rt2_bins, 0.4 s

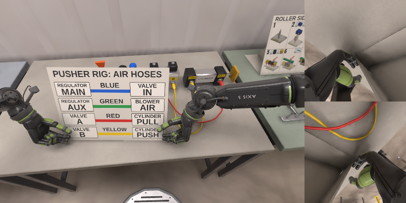R 354 -49 59, -12 88 -45, -24 -47 -85, 30, tips 15 24 124, 23 69 125, 6 69 125, -10 40 66, -21 39 60. L 359 328 53, -14 -88 -46, 23 -48 85, 29, tips 15 -25 124, 24 -69 125, 6 -69 125, -10 -40 66, -21 -39 60. Base. Camera 97 0 602, 61 -1 -79, -2 -100 0

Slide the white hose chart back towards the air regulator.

0 144 130 128 128 127 130 177 128 128 128 128 128 128 128 128 128 128 128 128 128 128 128 141 129 128 128 128 129 179 128 128 128 128 128 128 128 128 128 128 128 128 128 128 128 128 128 128
